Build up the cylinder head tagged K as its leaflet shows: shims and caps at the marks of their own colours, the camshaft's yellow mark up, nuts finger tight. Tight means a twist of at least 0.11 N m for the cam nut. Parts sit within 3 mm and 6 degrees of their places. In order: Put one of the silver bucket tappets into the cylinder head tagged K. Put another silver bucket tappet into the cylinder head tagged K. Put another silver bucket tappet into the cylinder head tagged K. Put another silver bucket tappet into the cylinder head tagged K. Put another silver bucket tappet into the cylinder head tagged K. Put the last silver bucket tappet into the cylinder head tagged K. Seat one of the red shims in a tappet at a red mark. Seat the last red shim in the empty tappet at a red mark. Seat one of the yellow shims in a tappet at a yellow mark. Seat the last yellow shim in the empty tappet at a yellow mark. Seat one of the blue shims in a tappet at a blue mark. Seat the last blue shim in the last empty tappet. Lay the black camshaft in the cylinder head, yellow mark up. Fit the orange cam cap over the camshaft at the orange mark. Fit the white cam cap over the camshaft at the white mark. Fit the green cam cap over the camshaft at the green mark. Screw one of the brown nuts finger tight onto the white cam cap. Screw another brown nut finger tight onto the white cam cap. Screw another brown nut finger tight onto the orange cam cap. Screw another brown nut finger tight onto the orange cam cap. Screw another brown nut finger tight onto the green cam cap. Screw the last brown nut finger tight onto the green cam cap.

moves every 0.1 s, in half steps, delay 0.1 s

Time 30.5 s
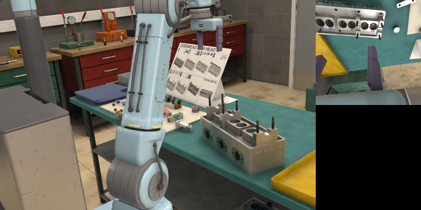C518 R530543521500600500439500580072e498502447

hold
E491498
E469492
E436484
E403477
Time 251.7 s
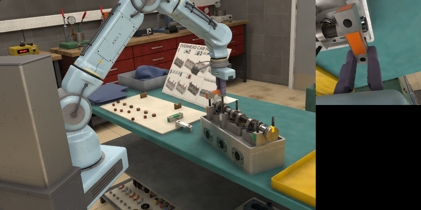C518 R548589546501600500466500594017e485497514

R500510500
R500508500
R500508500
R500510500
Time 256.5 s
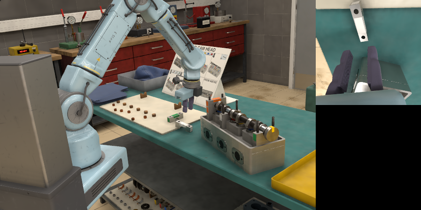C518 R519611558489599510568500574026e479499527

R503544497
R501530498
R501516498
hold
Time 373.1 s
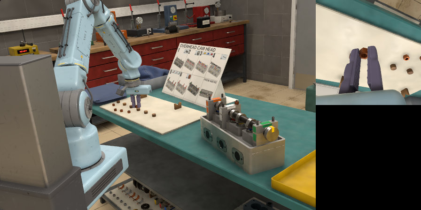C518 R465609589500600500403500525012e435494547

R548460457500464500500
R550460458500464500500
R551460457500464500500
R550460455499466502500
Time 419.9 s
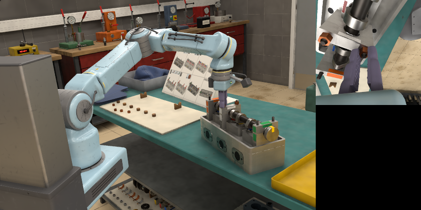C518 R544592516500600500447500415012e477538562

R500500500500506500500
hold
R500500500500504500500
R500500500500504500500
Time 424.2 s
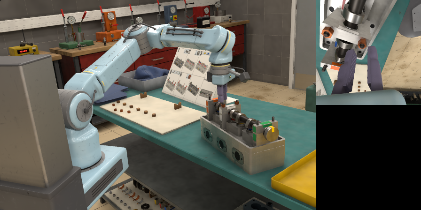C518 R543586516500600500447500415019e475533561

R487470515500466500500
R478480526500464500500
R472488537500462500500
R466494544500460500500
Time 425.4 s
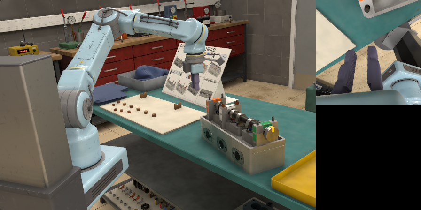C518 R523582542500600500531500405019e446517565

R465504546500462500500
R463504548500462500500
R465502546500462500500
R463504545500462500500
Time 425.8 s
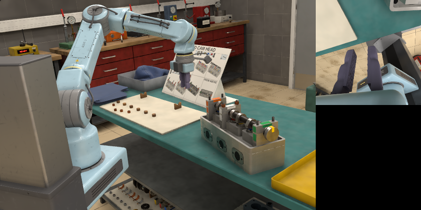C518 R515582552501600500557499418019e436514565

R462506546502462501500
R462506546502460501500
R463506545500460500500e463494498
R463506545500462500500
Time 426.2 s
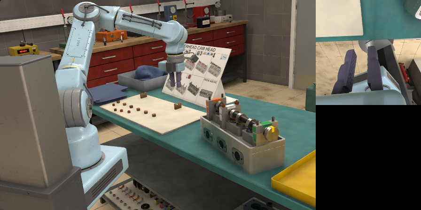C518 R507584561500600500578500438019e428511564

R463508545500462500500
R463508542500462500500
R463510542500460500500
R462512543500460500500
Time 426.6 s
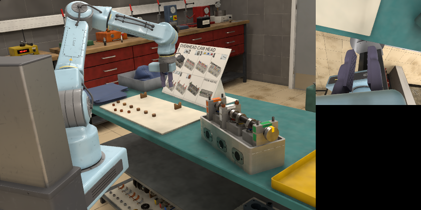C518 R499586571500600500593500463019e421510563

R464512543500462500500
R464512543500462500500
R464514543500460500500
R464514540500462500500
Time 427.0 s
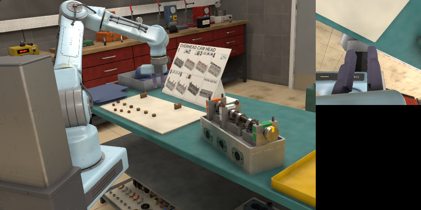C518 R491589580501600500600499492019e417509562

R463516542499460502500
R462518543500460500500
R463518542500462500500
R461518541500462500500
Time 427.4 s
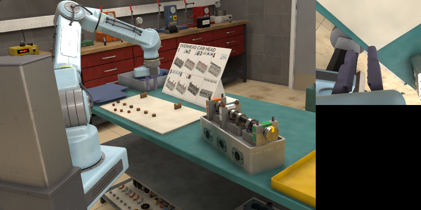C518 R483592589501600500598500522019e413509562

R464518540500462500500
R464518540500460500500
R461518541500460500500
R461520541502462501500
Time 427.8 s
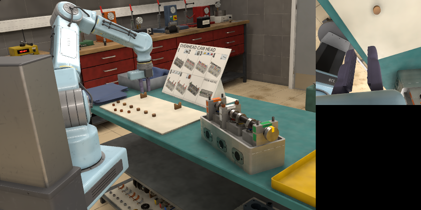C518 R475596598501600500587500549019e411510562

R461520541500462500500
R464518540500462500500e488514508
R463516542500460500500
R463518542500460500500
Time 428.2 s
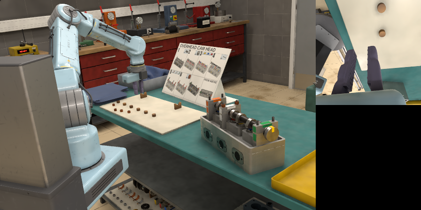C518 R466600607501600500569500572019e408512563

R463518542500462500500
R464520540500462500500
R467524537500460500500
R469530534502460501500
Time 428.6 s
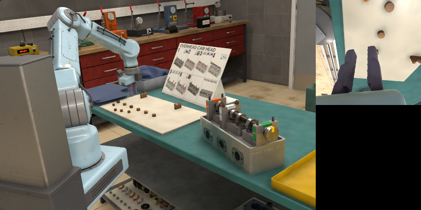C518 R459605616501600500545500589019e407515565

R472534531502462501500
R474540528500464500500
R478544526500464500500
R483544520500468500500
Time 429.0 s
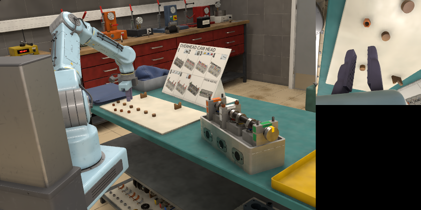C518 R453613622500600500518500598019e409520568

R490540512500474500500
R492530509500480500500
R495522506500486500500
R497512503
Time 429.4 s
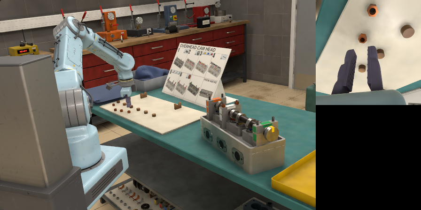C518 R451621624500600500502500600019e410524571

hold
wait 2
R500502500
R498506499500498500500
R497510497500496500500
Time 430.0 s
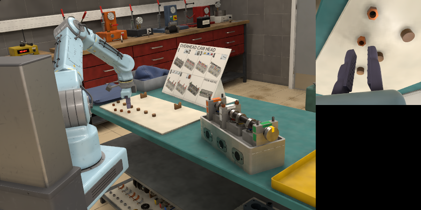C518 R451621624500600500501500600019e410524571

R497514497500496500500
R497516497500496500500
R496518499
R497518497500498500500
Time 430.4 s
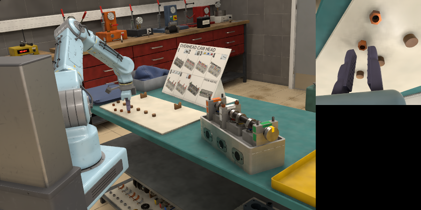C518 R450624624500600500498500600019e410526572

R498514499
R501510498
R501506498
hold
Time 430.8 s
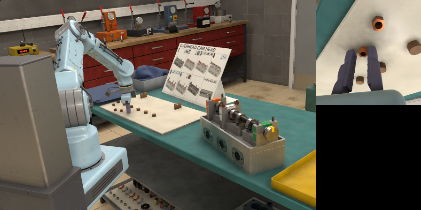C518 R450627624500600500498500600019e410527572

hold
R500500500500500500480
hold
hold
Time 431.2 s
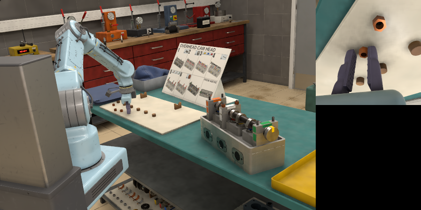C518 R450627623500600500498500600013e410527572

hold
hold
hold
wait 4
R499490502
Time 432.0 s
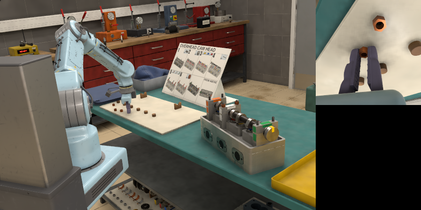C518 R450627623500600500498500600012e410527572

R500476500
R503460497e495478488
R506452492500498500500e497472485
R513454487500488500500e508466484
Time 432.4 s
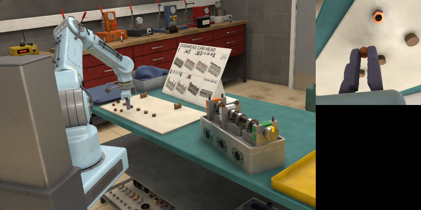C518 R451620623500600500497500600012e410522570

R522460482500474500500e520464482
R532466474499466502500
R538470469499464502500
R541470466500462500500
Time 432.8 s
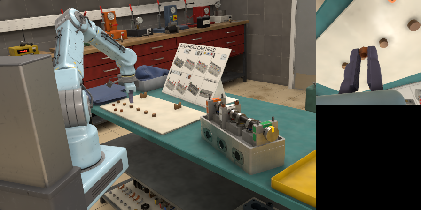C518 R457612618500600500475500597012e416514566

R541470466500462500500
R541470466500462500500
R541470469500462500500
R541470466500462500500
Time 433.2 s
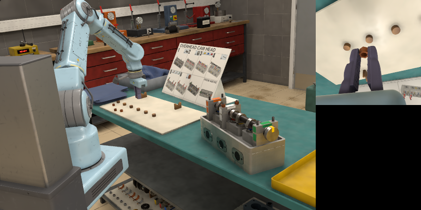C518 R466605610500600500447500585012e424506560

R540470468500462500500
R540470468500462500500
R540468468500462500500
R541468466500462500500
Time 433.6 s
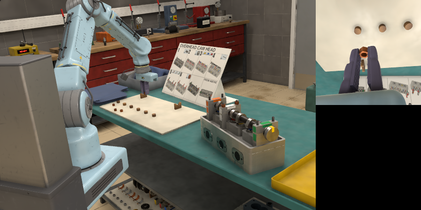C518 R475599603500600500425499566012e432499553

R541470466500462500500
R540472468500464500500
R541470466498462499500
R541470466500462500500
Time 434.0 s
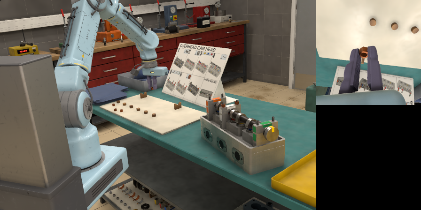C518 R484592596500600500409500542012e439494546

R540474468500462500500
R541476466500462500500
R542478468500462500500
R542480468500462500500e523490478
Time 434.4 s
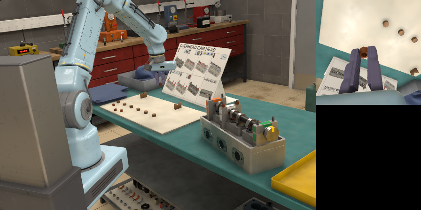C518 R493587589500600500401500514012e446491540

R542482468500462500500
R544484466500462500500
R548486464500462500500
R548486464500464500500
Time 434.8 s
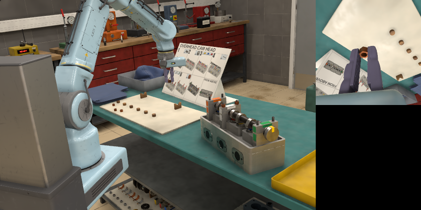C518 R503583581500600500401499485012e452489535

R549488465500462500500
R551490464500462500500
R551494464500462500500
R549494463501462498500
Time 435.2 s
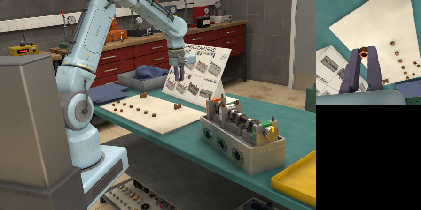C518 R513581574500600500409499458012e459489529

R551496464501462498500
R551498464500462500500
R551500464500462500500
R553500464500460500500
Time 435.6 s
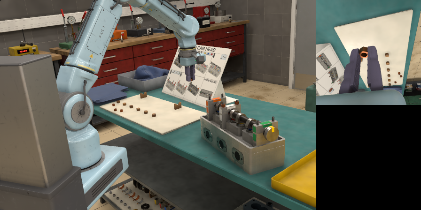C518 R524581566500600500425500433012e466489525

R551502464500462500500
R552502465500464500500
R552502465500462500500
R551502464500462500500
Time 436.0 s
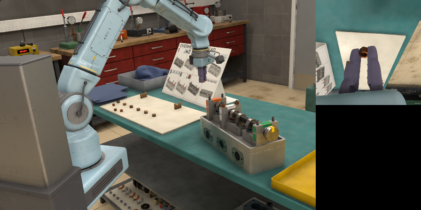C518 R534581559500600500444500417012e472491521

R548504464500462500500
R543508463500464500500
R539514459500468500500
R529518459500474500500e521510484
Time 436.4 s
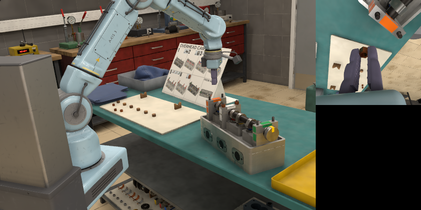C518 R545583550500600500472500404012e481494515

R522520461500478500500
R514518470500482500500
R509514476500488500500
R503508490
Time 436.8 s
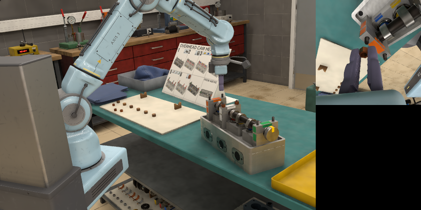C518 R549586543500600500486500401012e484496512

R501504496500498500500
hold
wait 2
R502500501
R502504504501500498500
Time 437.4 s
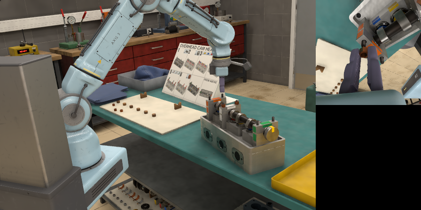C518 R549587542500600500487500401012e485496512

R502508504
R500508500
R500506500
R500506500
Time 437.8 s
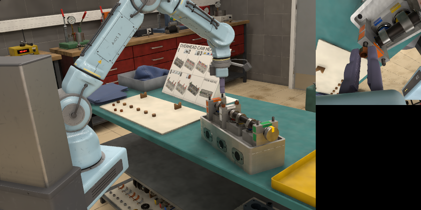C518 R549588543500600500487500401012e485496512

R500506500
R500506500
R500504500
R500504500
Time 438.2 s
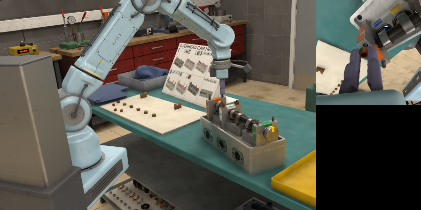C518 R549589543501600500487500401012e486497512

R500500500
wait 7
R499502502e505500491
R499504502e507502488
R500504500e506502492
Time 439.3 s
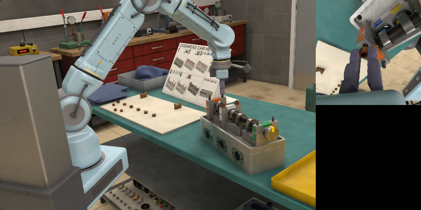C518 R549589543501600500487500401012e486497511

R500506500e504502498
R500504500e503502500
R500506500
R500504500
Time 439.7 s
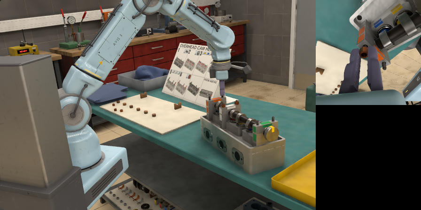C518 R549591543500600500487500401012e487497510

hold
R500502500
hold
R502502501
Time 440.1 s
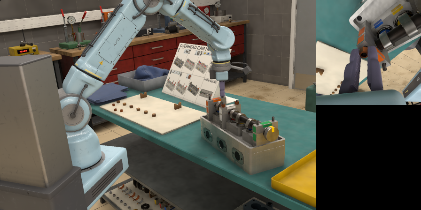C518 R549591543500600500487500401012e487497510

R502502501
R500502500
hold
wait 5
R502500501500508500500
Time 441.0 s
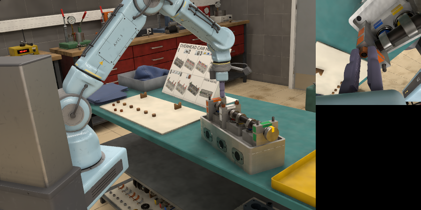C518 R549591543500600500487500401012e487498511

R500500503500518500500
R500500503500526500500
R500500503500534500500
R499500502501544498500
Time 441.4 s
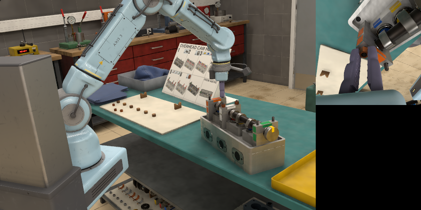C518 R549591543500600500472500404012e487498512

R499500502501552498500
R499500504500556500500
R499500504500556500500
R499500504500556500500
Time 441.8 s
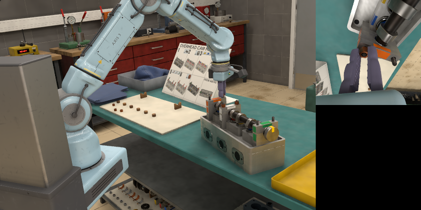C518 R548592543500600500437500422012e485497515

R499500504500554500500
R499500504500554500500
R499500504500556500500
R501500506500556500500
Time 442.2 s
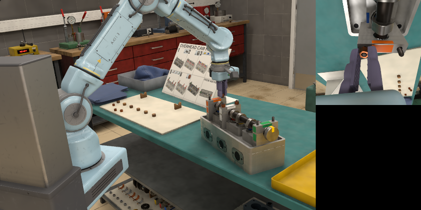C518 R548592544500600500411500454012e483498519

R501500506500556500500
R501500506500554500500
R501500506500556500500e490506525
R502500504501556498500e490506525
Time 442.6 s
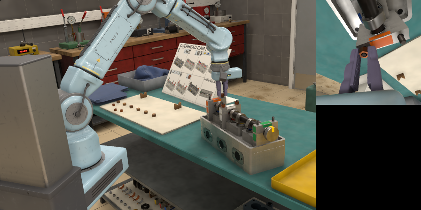C518 R548592544500600500400500494012e481499523

R502500504501554498500
R502500504500554500500
R503500505500556500500
R503500505500556500500
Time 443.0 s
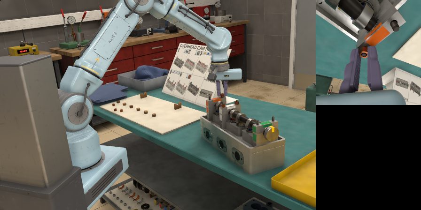C518 R548592545500600500406500535012e479500528

R503500505500554500500
R505500504501554498500
R505500504501556498500
R505500504500554500500
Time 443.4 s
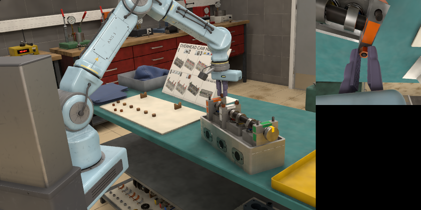C518 R548592545501600500429500570012e478502532

R505500504500554500500
R505500504501554498500
R505500504501556498500e492514525
R505500504500556500500e493516528
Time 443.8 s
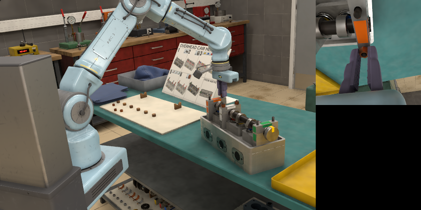C518 R549592545501600500463500593012e476504537

R506500502500556500500e494514523
R504500501503556500500e495514522
R504500501501556498500e493514521
R504500501500556500500e496516520
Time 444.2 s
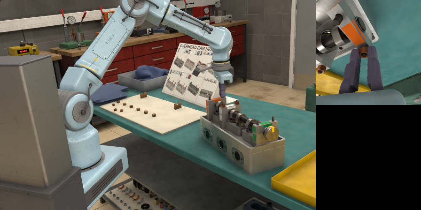C518 R549592546501600500505500600012e475507541

R504500501500554500500e496516520
R504500501500554500500e496516520
R504500501501556498500e496518520
R504500501501556498500e496518520
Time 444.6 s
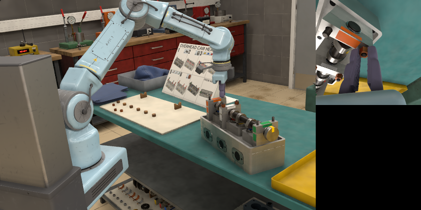C518 R550592545501600500545500590012e474511546

R503500500502556501500e498518519
R503500500502556501500e498518519
R503500500501554498500e496520520
R503500500501554498500
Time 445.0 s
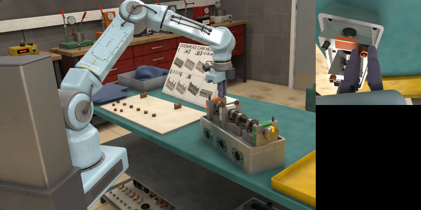C518 R550592545500600500577500563012e473515550

R503500500500556500500
R501500498500556500500
R501500498501556498500
R501500498501556498500
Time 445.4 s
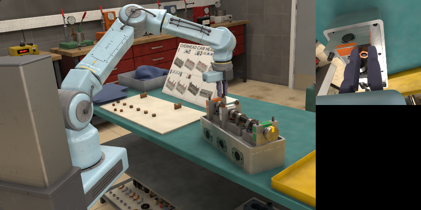C518 R551592544501600500596499527012e472519554

R501500498503556500500
R501500498502554501500
R501498498500554500500
R501498498501556498500e496528520
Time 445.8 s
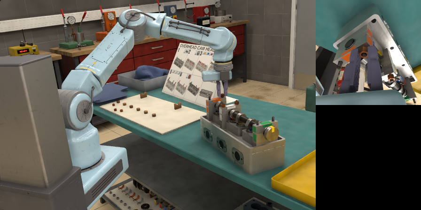C518 R551592544500600500599500485012e472523557

R501498498501556498500
R500498500500556500500
R500498500501556498500
R500498500501554498500
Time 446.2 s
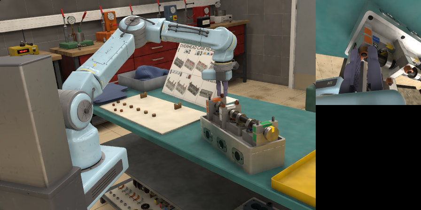C518 R550592543500600500584500446012e472529561

R500498500501554498500
R500498500501540498500
R500498500500526500500
R500498500500518500500
